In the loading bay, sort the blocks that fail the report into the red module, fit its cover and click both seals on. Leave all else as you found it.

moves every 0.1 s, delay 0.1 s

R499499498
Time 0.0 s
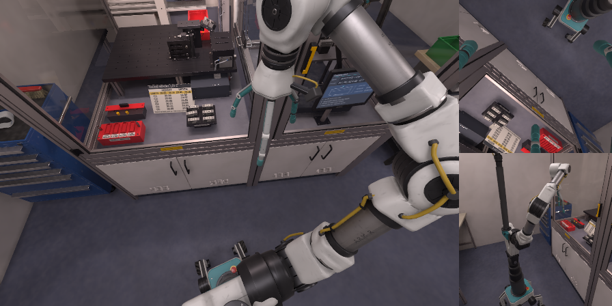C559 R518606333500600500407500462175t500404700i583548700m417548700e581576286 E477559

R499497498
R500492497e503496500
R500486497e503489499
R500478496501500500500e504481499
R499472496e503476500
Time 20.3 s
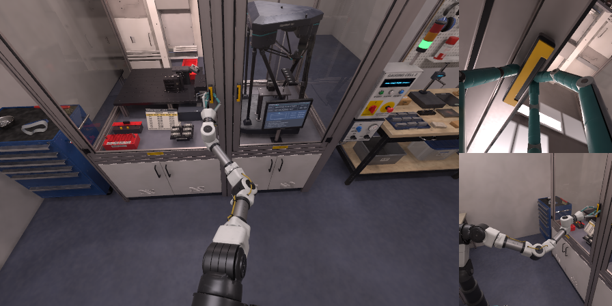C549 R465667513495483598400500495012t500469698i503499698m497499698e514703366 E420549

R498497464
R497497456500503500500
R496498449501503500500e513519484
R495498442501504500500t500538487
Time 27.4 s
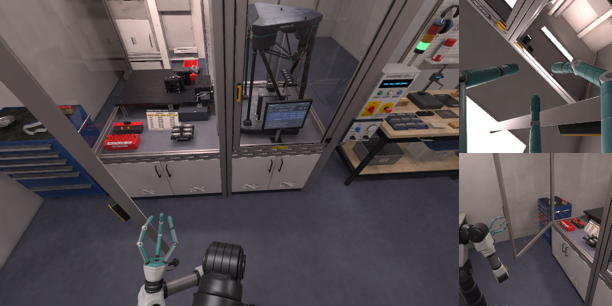C549 R436675328505449586403517516054t500466700i529517700m471517699e499755302 E420549

R526545558475495508500e550493487
R524547554475496510500e547494477
R522548552475496512500e541493480
R521550549476497513500
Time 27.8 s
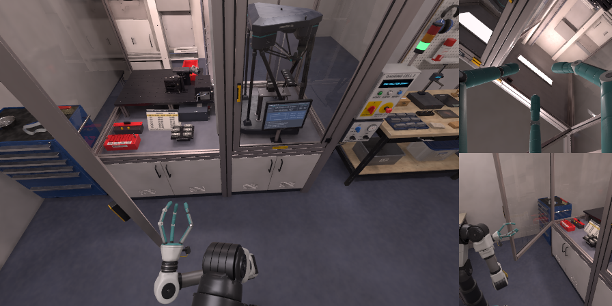C549 R443692348503473596401511506054t500466700i529517700m471517699e515753300 E420549

R520551546477498514500
R519552543478499515500
R518552541478500516500
R518554538478501518500
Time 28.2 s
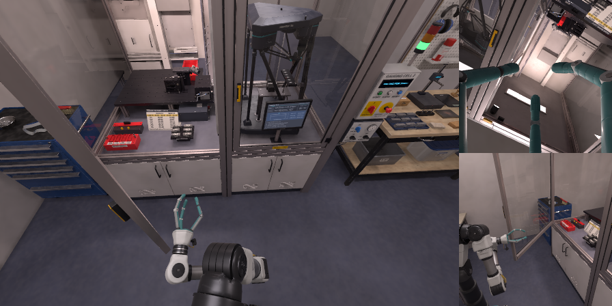C549 R450712365502502600400494502054t500466700i529517700m471517699e529749296 E420549

R518555536478502519500e526489493
R518557534479502520500e527488491
R519559532480503521500e527487490
R519559529481503521500e527487486
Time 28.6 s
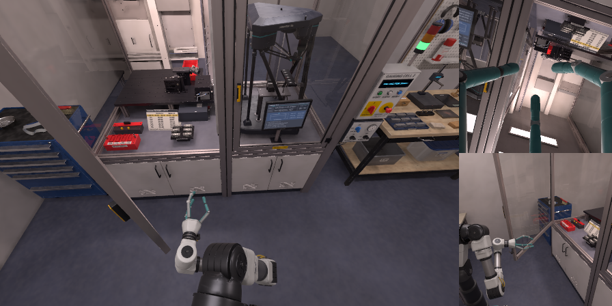C549 R455730376501522597403476507054t500466700i529517700m471517699e536746294 E420549

R518557525483504521500e524487485
R516551519485504519500e520489486
R513543515488504517500e516491488
R510531510491503513500
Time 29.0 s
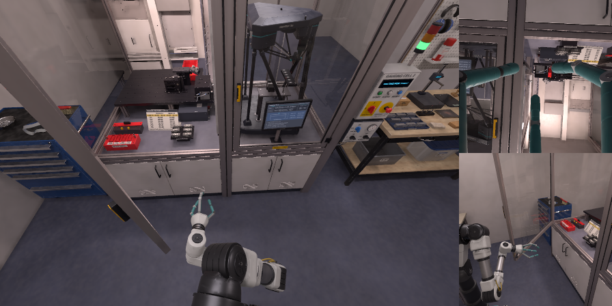C549 R461750384498540592412457517054t500466700i529517700m471517699e543742289 E420549

R507521506494502508500
R503511502497501504500
hold
hold
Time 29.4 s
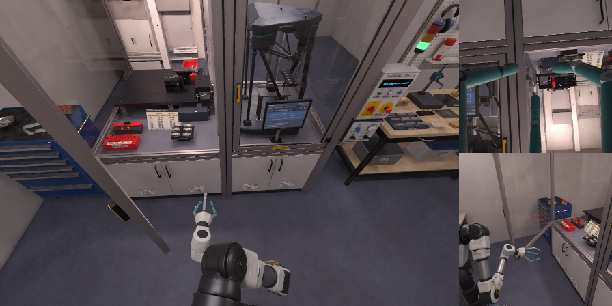C549 R463757386496546589417450523054t500466700i529517700m471517699e546741286 E420549

R500499499
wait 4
R499499500
R499500500
hold
hold
hold
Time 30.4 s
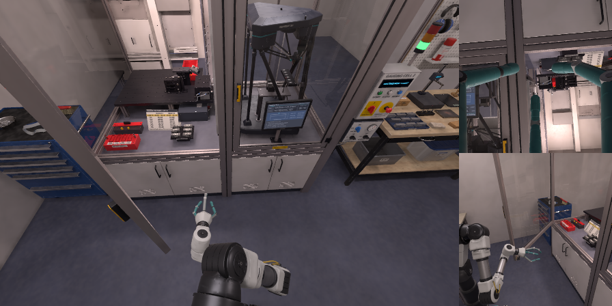C549 R463758386496546589417450523054t500466700i529517700m471517699e546741286 E420549

hold
B501496502
B503488504
B506477507
B509468510
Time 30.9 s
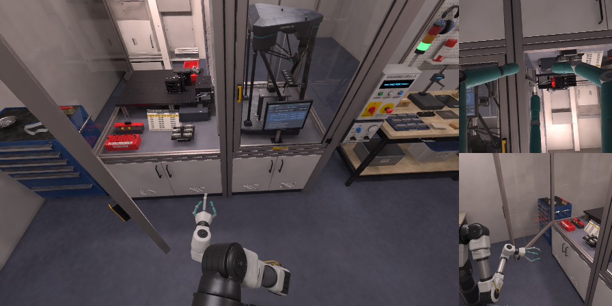C548 R463757388496546589417450522054t500466700i529517700m471517699e546741289 E420549

B512459513
B514452516
B517446518
B518441519
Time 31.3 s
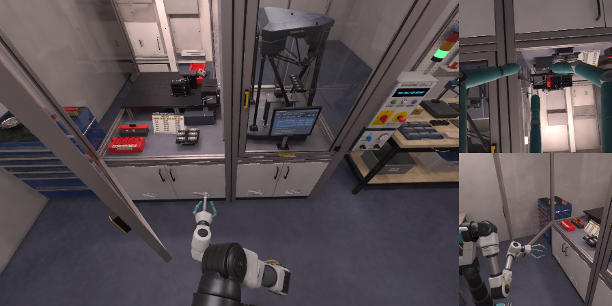C548 R463757389496546589417450522054t500466700i529517700m471517699e547741290 E420549

B520437521
B521433522
B521431523
B521430523
